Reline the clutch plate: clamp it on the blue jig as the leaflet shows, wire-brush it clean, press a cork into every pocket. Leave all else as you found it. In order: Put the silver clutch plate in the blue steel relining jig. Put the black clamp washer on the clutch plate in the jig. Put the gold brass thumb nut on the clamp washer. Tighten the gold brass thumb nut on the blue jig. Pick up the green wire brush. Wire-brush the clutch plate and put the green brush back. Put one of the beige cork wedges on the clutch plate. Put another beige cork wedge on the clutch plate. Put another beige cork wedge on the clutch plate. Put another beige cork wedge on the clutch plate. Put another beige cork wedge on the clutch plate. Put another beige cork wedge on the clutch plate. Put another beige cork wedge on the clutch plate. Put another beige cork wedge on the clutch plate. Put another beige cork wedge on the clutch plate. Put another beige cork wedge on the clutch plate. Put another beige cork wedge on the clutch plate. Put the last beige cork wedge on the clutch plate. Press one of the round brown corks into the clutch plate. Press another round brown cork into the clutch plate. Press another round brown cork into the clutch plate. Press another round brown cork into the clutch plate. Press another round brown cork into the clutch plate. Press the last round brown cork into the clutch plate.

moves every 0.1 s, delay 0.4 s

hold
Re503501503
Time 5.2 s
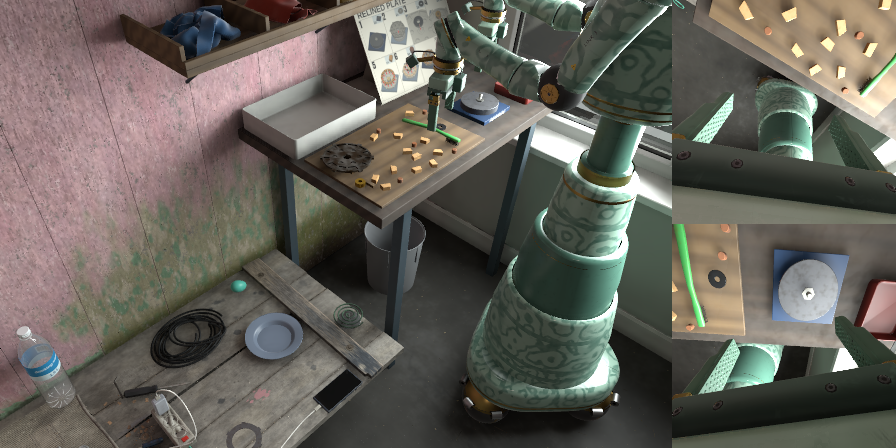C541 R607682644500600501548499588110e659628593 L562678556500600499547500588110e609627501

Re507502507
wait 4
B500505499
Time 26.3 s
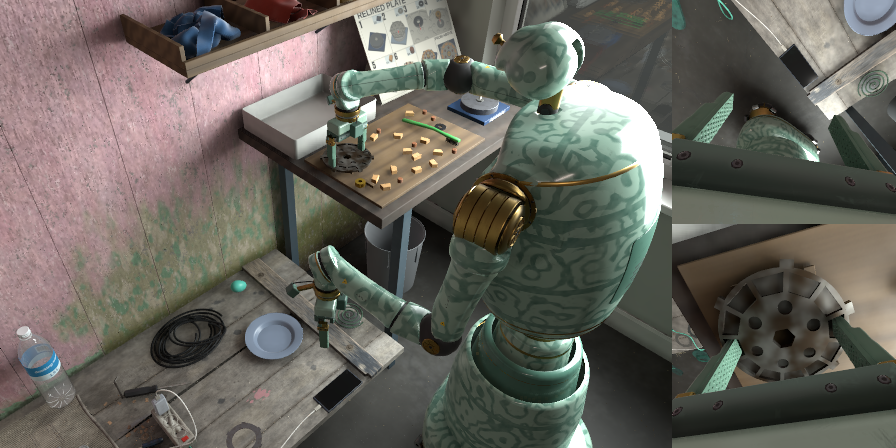C541 R505722580500600500571500570101e577660581 L492778472500600499515501599110e552733433

hold
R500488499
R502477501
R510468506
R521465513
R534476522
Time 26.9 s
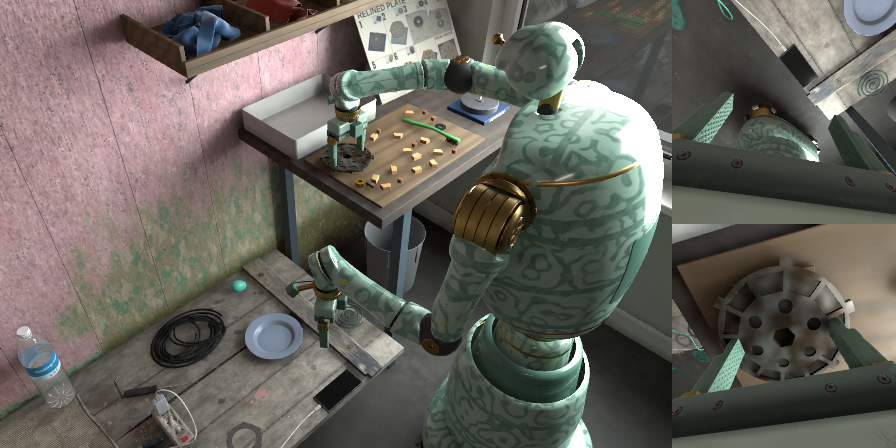C541 R505722580500600500571500570097e577660581 L492778472500600499515501599110e552733433

R543491529
R546498531499500499500
R547499531
R547499531
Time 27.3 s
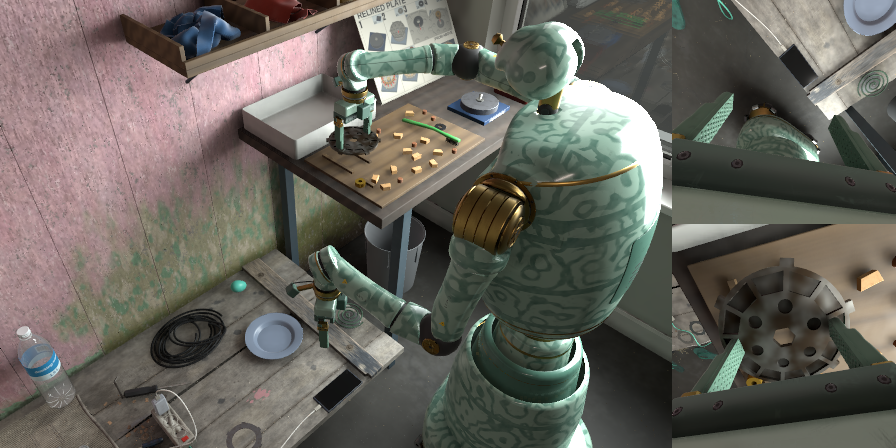C541 R511709584499600501571500570097e582653586 L492778472500600499515501599110e552733433

R548499531
R548499531
R547499531
R547499531
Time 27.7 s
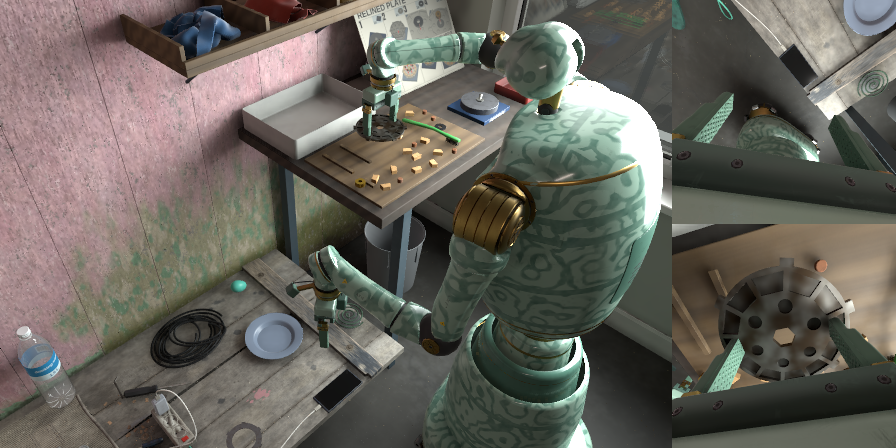C541 R531708598499600500571500570097e601652600 L492778472500600499515501599110e552733433

R547499532
R547499532
R547499531
R547499531
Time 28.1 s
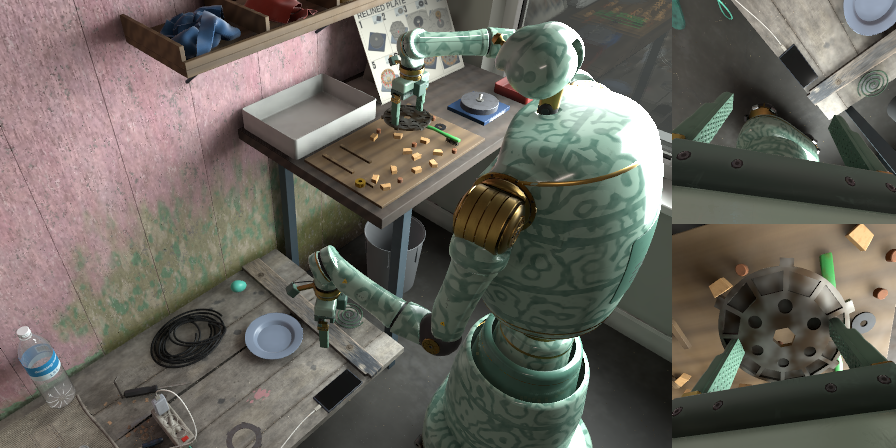C541 R551708612499600500571500570097e621653608 L492778472500600499515501599110e552733433

R546499531
R546499531
R546499531
R546499531
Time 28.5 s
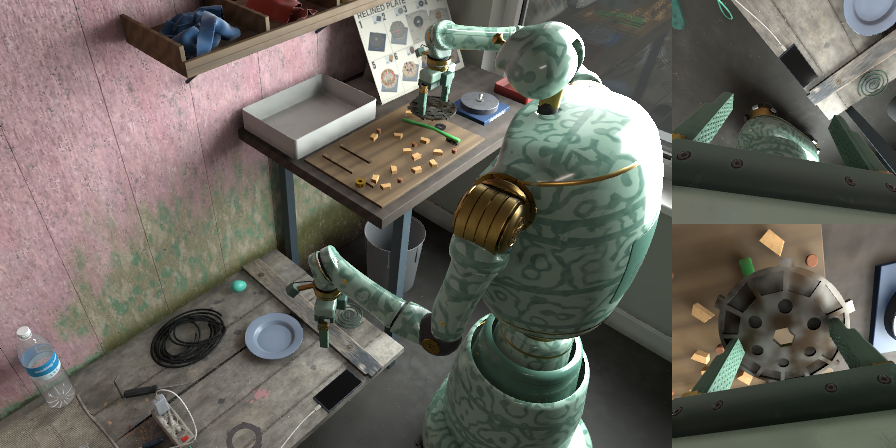C541 R572708627500600500571500570097e640654609 L492778472500600499515501599110e552733433

R545498530
R541499527
R535501523
R525504516
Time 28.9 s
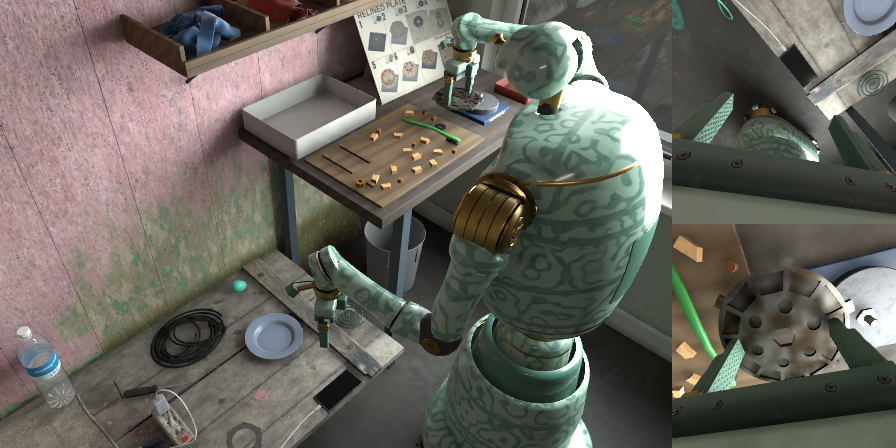C541 R593708641500600500571500570097e655655607 L492778472500600499515501599110e552733433

R516506510
R508503505
hold
R500498499
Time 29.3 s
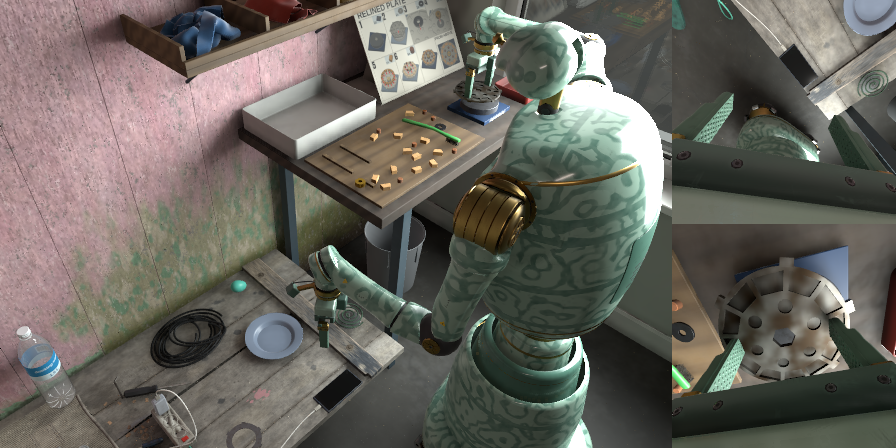C541 R610709652500600500571500570097e663656605 L493778472500600499515501599110e552733433

hold
hold
R500499501
R499499502500501501500
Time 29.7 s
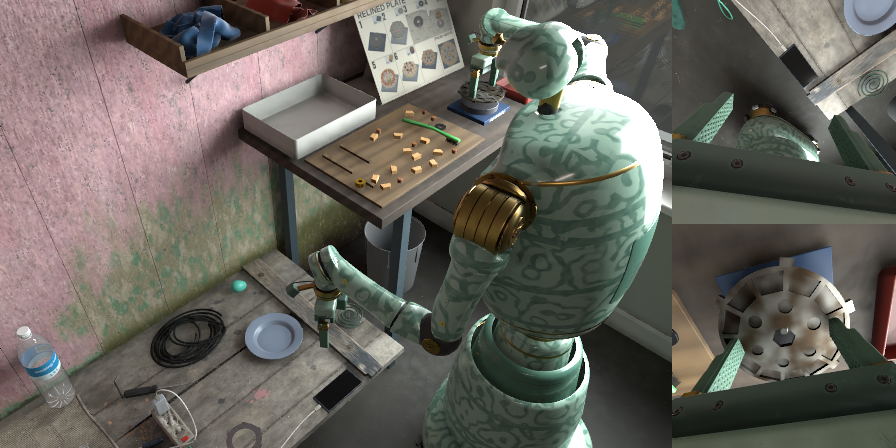C541 R613711654500600500571500570097e664656604 L492778472500600499515501599110e552733433

R499500502
R500502500
R501505499
R501507499
R500507500
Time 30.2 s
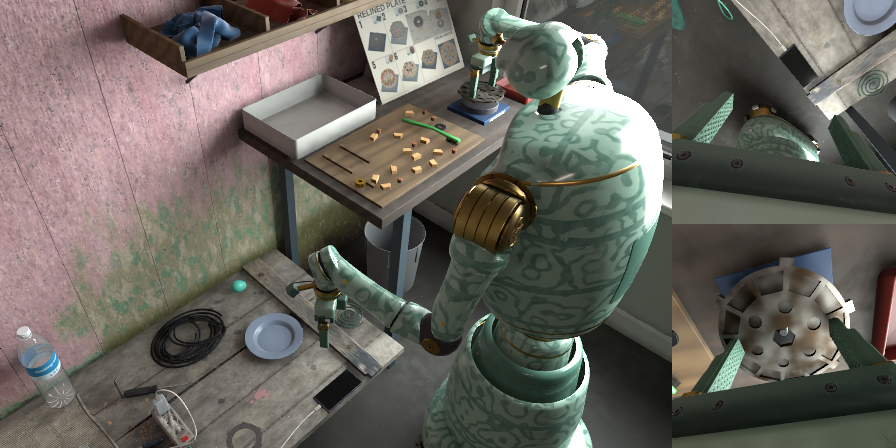C541 R612711655500600500572500570097e664657604 L492778472500600499515501599110e552733433

R500504500
hold
R501499499
hold
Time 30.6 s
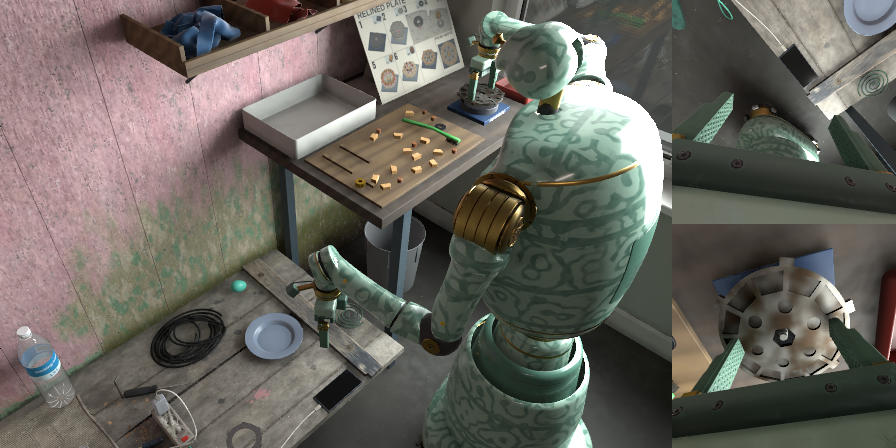C541 R612714655499600500572500569097e664657604 L492778472500600499515501599110e552733433

hold
R500500499
R500502498
R501503498
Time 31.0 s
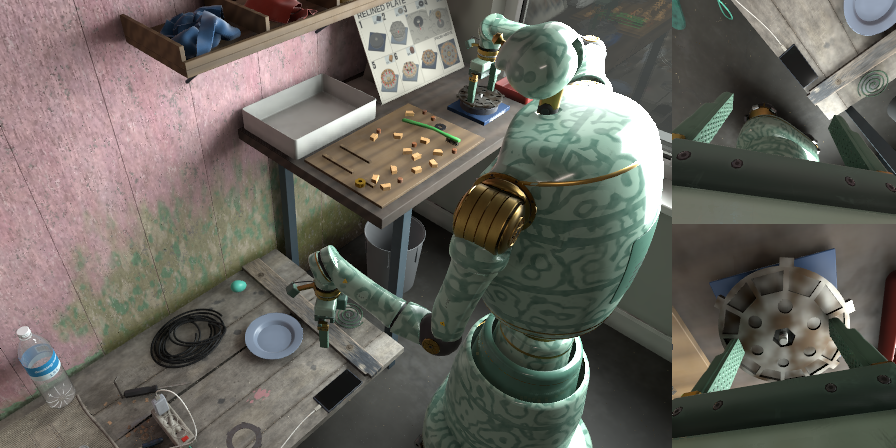C541 R612715655499600500572500569097e664658604 L492778472500600499515501599110e552733433

R501503499
R500503499
R500503499
R500502499
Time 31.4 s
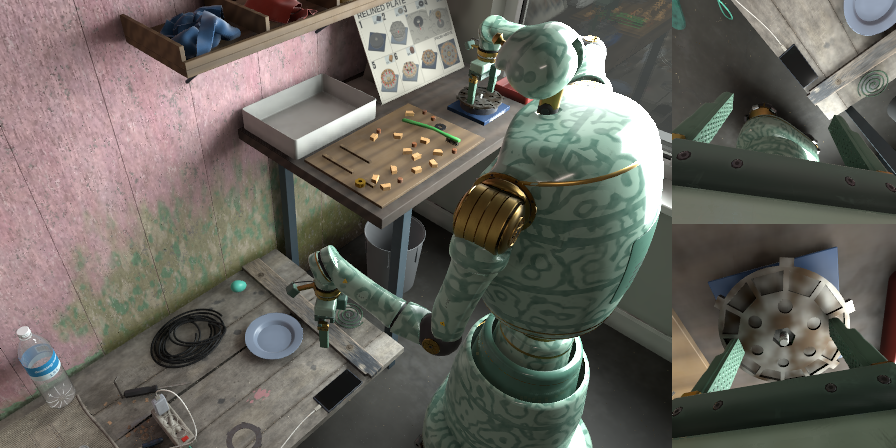C541 R612717655500600500572500569097e664658604 L492778472500600499515501599110e552733433

hold
hold
R501501499500500500514
R500498499500500500507
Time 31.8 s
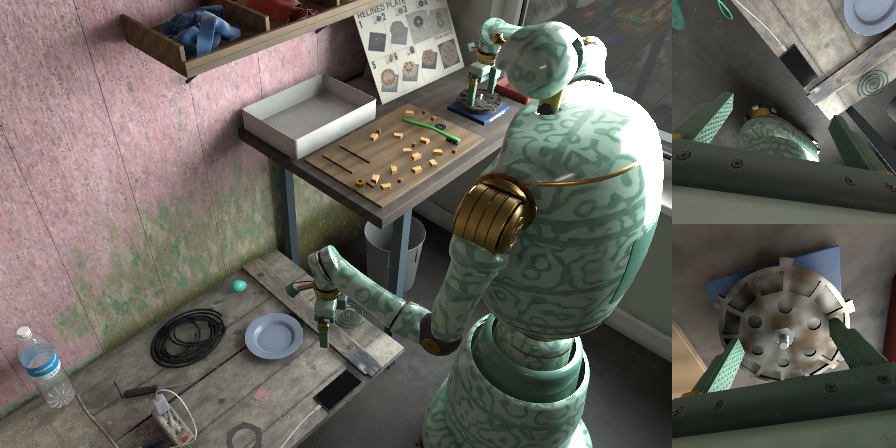C541 R612718655500600500572500569097e664658604 L492778472500600499515501599110e552733433

R500490499
R497479497500500500490e499492501
R486476488500500500460
R473478478500500500460
R462488468499500500479
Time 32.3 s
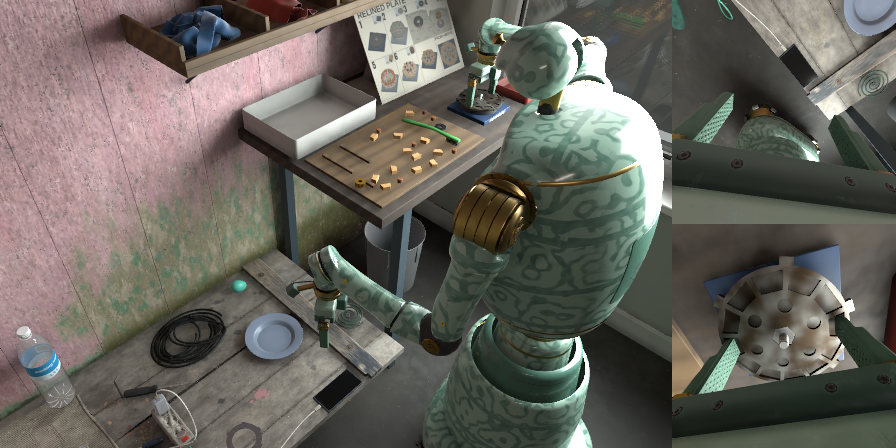C541 R612718655500600500572500569109e664658604 L493778472500600499515501599110e552733433

R454499462
R452504460
R455505462
R461508467
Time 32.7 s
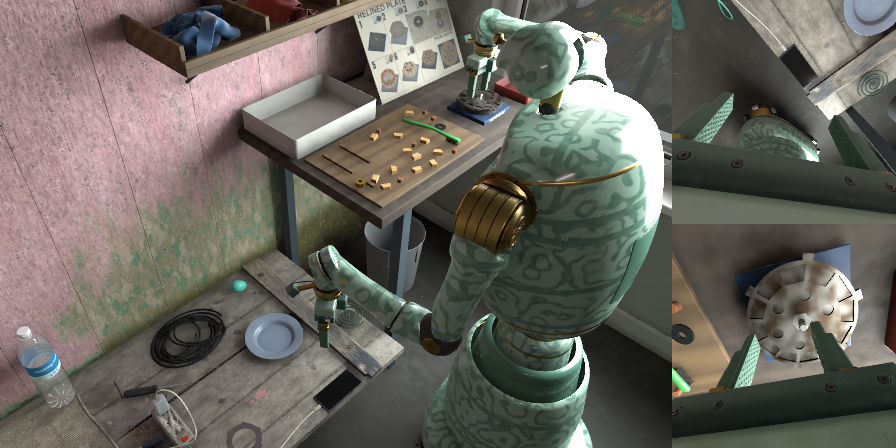C541 R606709650500600501572499569059e663655605 L493778472500600499515501599110e552733433

R469513474e479500504
R481517484
R491516492
R498510497
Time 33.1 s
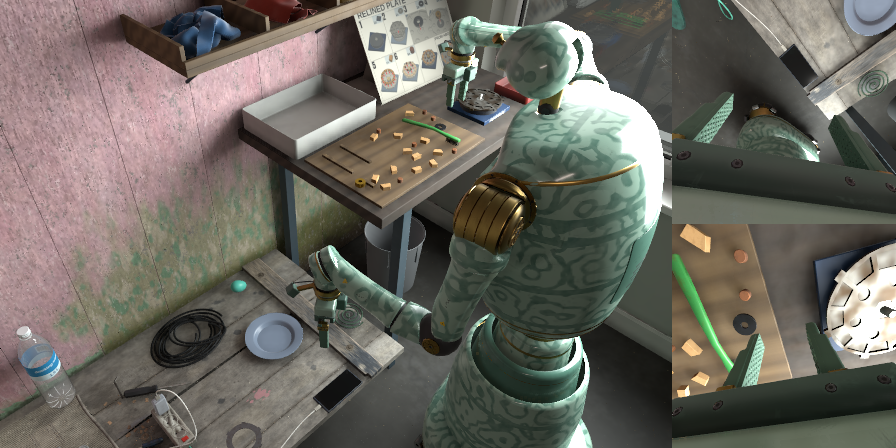C541 R586710633500600500572500569049e654655607 L492778472500600499515501599110e552733433

R500503499
hold
hold
R502507499500500500503
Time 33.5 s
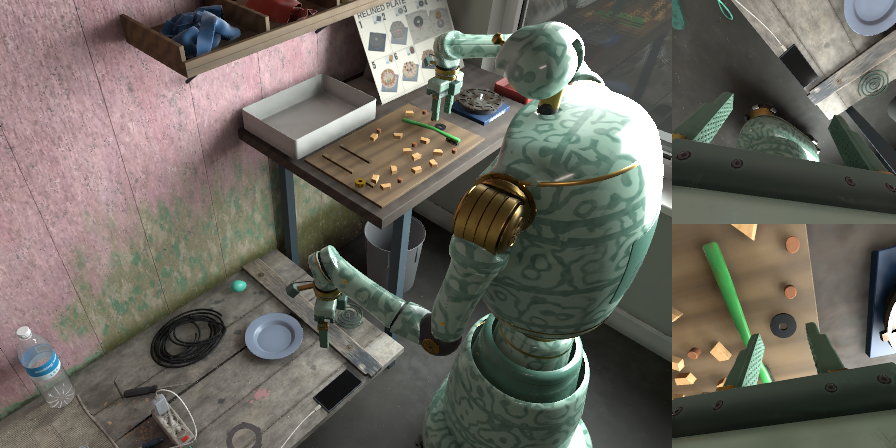C541 R576716625500600500572500569049e647657608 L492778472500600499515501599110e552733433

R502514498
R502515498
R501512499500500500496
R501508499
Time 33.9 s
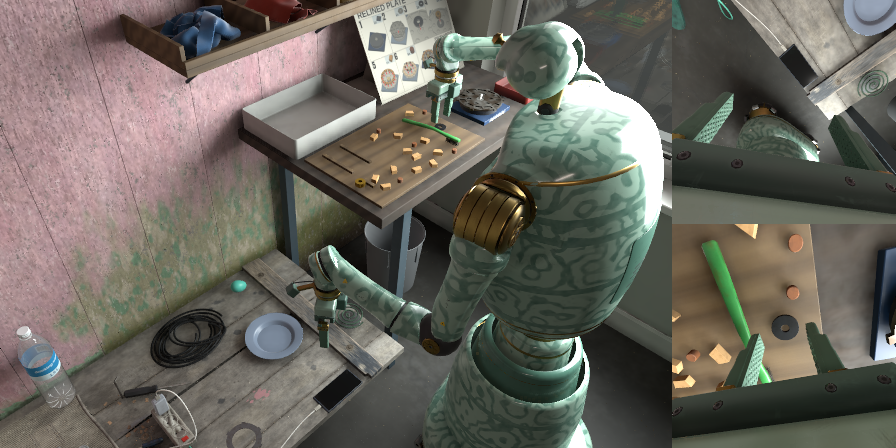C541 R576718625500600500572500569049e647657608 L492778472500600499515501599110e552733433

R500504499
R500502500
hold
hold
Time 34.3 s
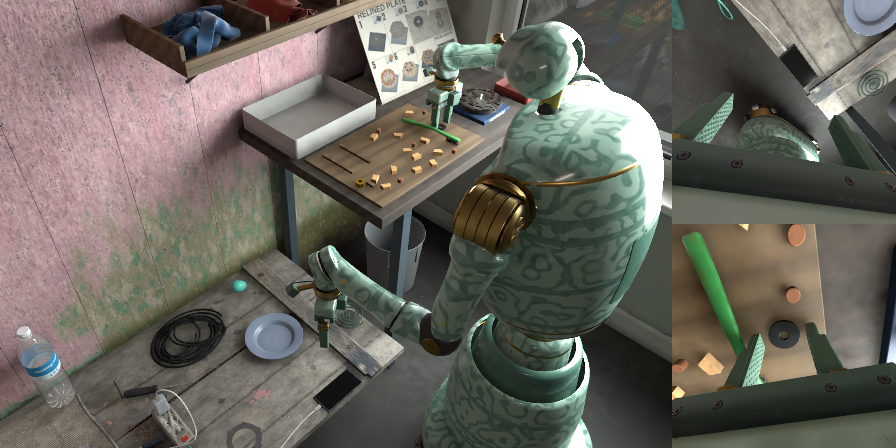C541 R577724624500600500572500569048e647659608 L492778472500600499515501599110e552733433

R500500500500500500478
hold
hold
hold
hold
